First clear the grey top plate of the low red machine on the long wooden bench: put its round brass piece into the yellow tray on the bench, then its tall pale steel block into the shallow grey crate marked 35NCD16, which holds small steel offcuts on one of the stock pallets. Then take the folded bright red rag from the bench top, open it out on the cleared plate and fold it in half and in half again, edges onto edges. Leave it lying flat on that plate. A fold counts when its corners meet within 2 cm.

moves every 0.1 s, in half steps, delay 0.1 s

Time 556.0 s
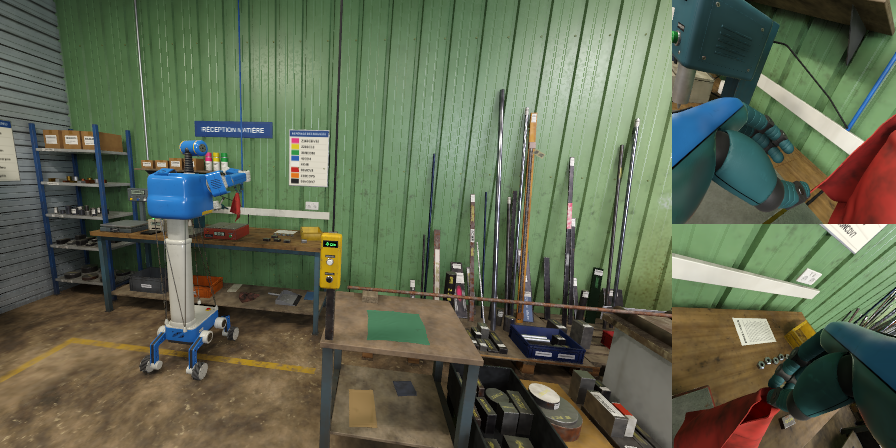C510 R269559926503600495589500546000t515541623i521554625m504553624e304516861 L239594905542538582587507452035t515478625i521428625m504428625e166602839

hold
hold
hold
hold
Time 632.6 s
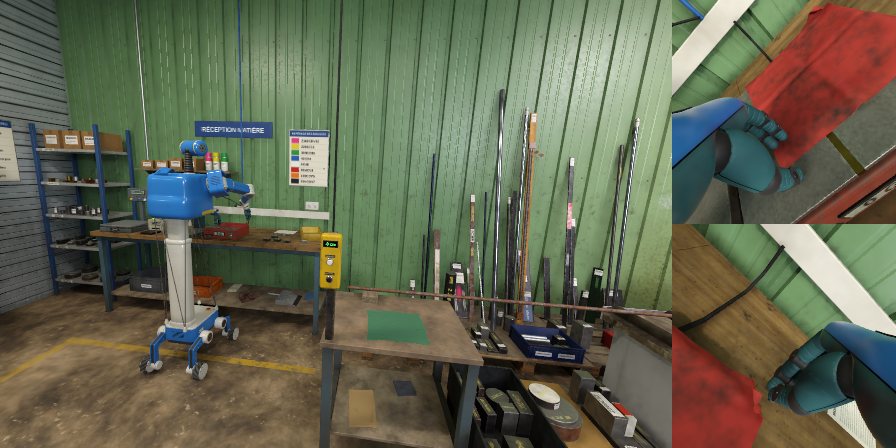C510 R285629952506600499511500599000t515544624i521552625m504549624e313547857 L223631899498600494491494401041t516461624i521405625m504406625e140581853

hold
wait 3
L497496499
hold
hold
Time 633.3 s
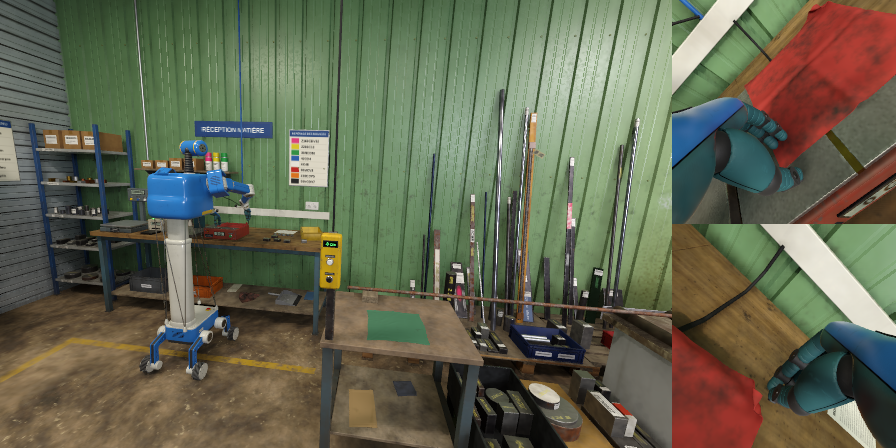C510 R285629952506600499511500599000t515544624i521552625m504549624e313547857 L223631899498600494491494401041t516461624i521405625m504406625e140581853

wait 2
L501498496
L499498492
L499498490
L496498489
L497500490
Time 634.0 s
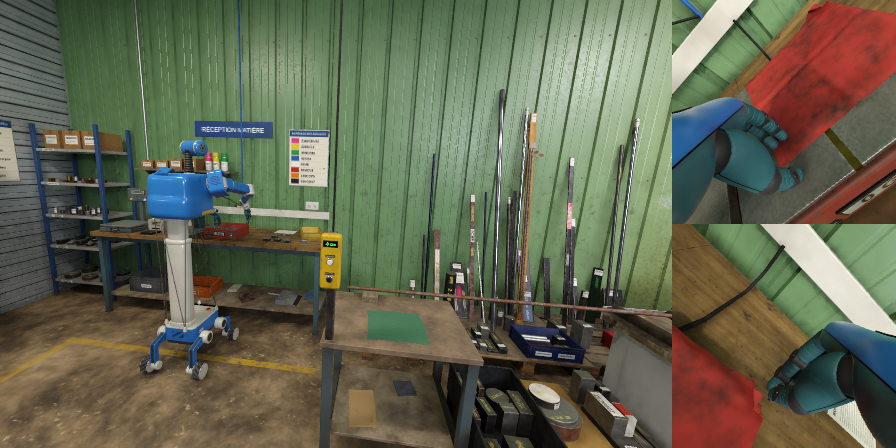C510 R285629952506600499511501599000t515544624i521552625m504549624e313547857 L223631898498600494491494401041t516461624i521405625m504406625e139581853

L498502492
L501502496
L501502496
L501504496e502496506
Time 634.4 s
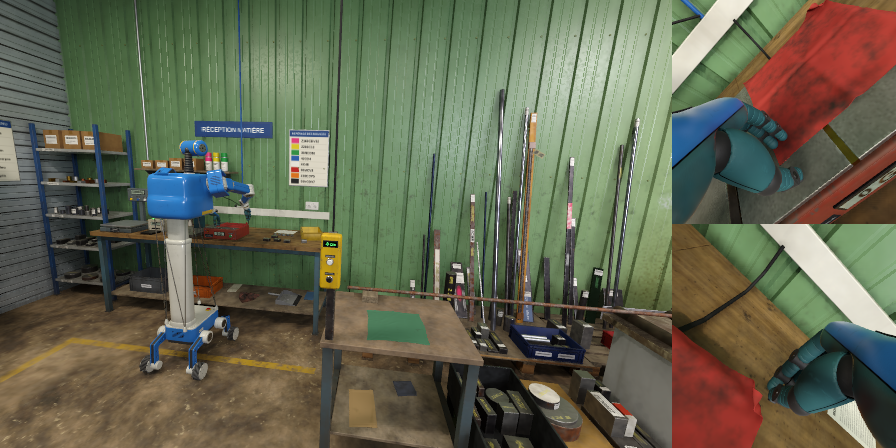C510 R285629952506600499511500599000t515544624i521552625m504549624e313547857 L222632897498600495491494401042t516461624i521405625m504405625e139582852

hold
L499502498t500499500
hold
hold
L499502496
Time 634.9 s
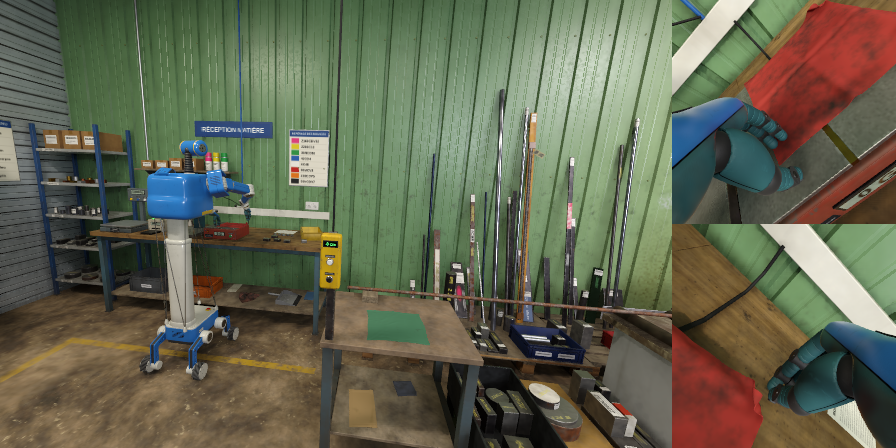C510 R285629952506600499511500599000t515544624i521552625m504549624e313547857 L222632897498600495491495401041t516461624i521405625m504405625e138581853

L496502493
L492502490
R499496498 L489502487
L487502485
L485502486
